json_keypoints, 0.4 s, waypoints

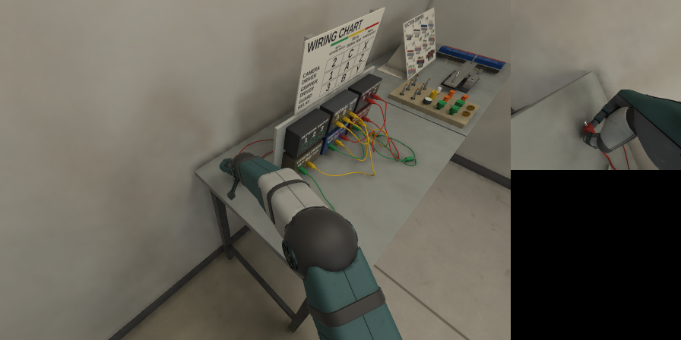R 273 723 21, 37 7 -93, -18 98 0, 5, tips 15 32 124, 16 59 125, 7 45 63. Base. Head 53 49. Camera -12 236 698, 40 52 -75, 79 -61 0
{"arm": {"points": [229.1, 714.3, 131.9, 275.3, 710.6, 20.5, 270.9, 734.8, 20.6], "thumb": [14.8, 32.0, 124.1], "index": [15.8, 58.6, 125.2], "middle": [6.9, 44.6, 62.7]}, "base": [0.0, 0.0, 0.000], "head": [0.918, 0.849]}

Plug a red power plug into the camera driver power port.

{"arm": {"points": [236.3, 712.2, 137.8, 262.2, 702.1, 20.6, 262.2, 722.1, 20.6], "thumb": [16.2, 38.8, 122.5], "index": [17.0, 51.2, 122.9], "middle": [6.9, 44.6, 62.6]}, "base": [0.1, 0.0, 0.000]}
